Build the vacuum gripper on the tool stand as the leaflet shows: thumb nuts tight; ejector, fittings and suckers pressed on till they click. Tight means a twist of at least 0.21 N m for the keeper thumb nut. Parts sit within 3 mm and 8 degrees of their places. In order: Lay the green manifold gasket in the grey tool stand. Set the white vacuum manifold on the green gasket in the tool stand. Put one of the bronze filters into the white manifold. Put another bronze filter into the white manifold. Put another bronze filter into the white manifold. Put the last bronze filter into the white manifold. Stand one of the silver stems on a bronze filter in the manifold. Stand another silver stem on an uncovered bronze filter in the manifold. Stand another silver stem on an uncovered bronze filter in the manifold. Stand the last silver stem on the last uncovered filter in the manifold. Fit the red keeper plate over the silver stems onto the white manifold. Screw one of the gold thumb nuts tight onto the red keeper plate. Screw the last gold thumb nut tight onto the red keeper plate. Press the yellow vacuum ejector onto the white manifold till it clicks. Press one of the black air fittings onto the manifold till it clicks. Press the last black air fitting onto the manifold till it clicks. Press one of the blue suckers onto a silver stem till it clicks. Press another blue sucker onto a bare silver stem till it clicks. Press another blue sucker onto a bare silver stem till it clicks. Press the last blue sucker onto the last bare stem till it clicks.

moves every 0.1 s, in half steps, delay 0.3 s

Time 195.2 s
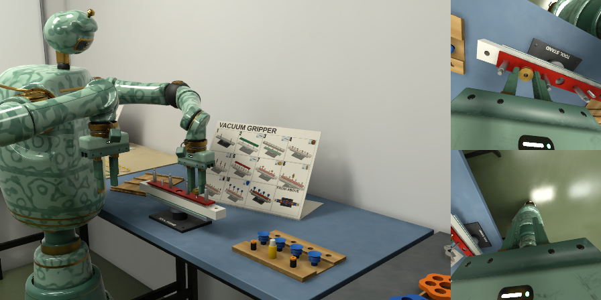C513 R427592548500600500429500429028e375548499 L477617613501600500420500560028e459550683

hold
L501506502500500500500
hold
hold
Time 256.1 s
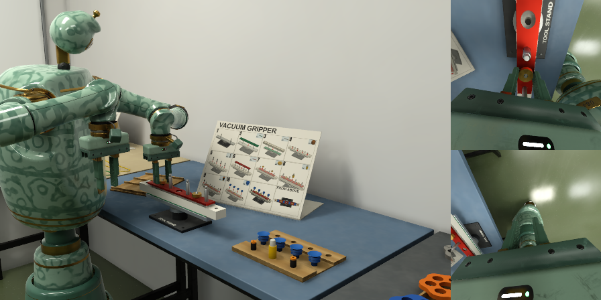C513 R427592548500600500429500429028e375548499 L447619646501600500410501457029e453576718

L497502501499606502500
L497502501501598503500
L497502501501560503500
hold
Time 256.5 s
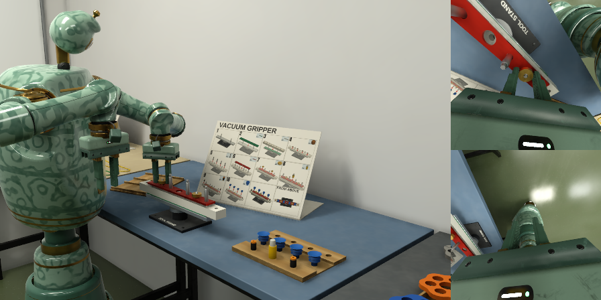C513 R427592548500600500429500429028e375548499 L447619646501600500406501535029e450584717

hold
hold
L497502501499500502510
L497500501499500502508
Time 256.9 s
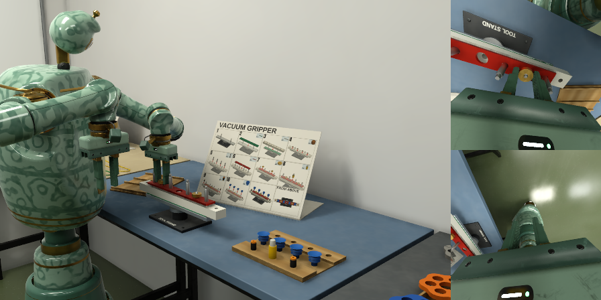C513 R427592548500600500429500429028e375548499 L447619646501600500425501566029e448587716

hold
L500498500502498501500
L500500500502474501500e503496499
L500500500500432500500
L499500502500404500500
